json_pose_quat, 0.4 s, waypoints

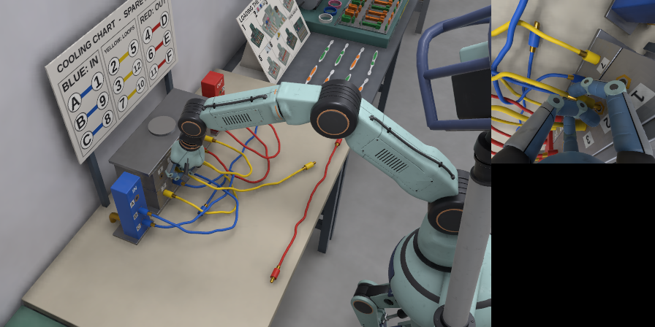R 666 93 958, 26 -3 -96, 96 -10 26, 17, tips 0 29 102, 9 -4 129, -10 -2 130. Base. Camera 89 896 2014, 30 -63 -72, -91 -42 -1
{"arm": {"position": [0.666, 0.093, 0.958], "rotation": [0.099, 0.736, 0.664, 0.089], "gripper": 0.017, "thumb": [0.000, 0.029, 0.102], "index": [0.009, -0.004, 0.129], "middle": [-0.010, -0.002, 0.130]}, "base": [0.000, 0.000, 0.000]}

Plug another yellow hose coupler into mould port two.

{"arm": {"position": [0.672, 0.093, 0.963], "rotation": [0.101, 0.736, 0.663, 0.093], "gripper": 0.002, "index": [-0.006, -0.004, 0.120], "middle": [0.005, -0.003, 0.120]}}
